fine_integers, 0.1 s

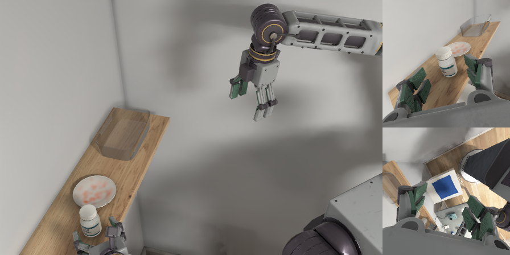R 413 186 315, 6 8 -100, -99 -8 -6, 89. L 410 647 70, 93 -1 -36, -1 -100 0, 85. Camera -307 763 1054, 65 -36 -67, -49 -87 0
41311,18605,31532,-22386,20637,171,8896,40957,64676,6970,25865,-127,17720,8523

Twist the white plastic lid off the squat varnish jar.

41943,19998,30893,-20440,22260,267,8897,40981,64650,7016,25877,-121,17712,8523
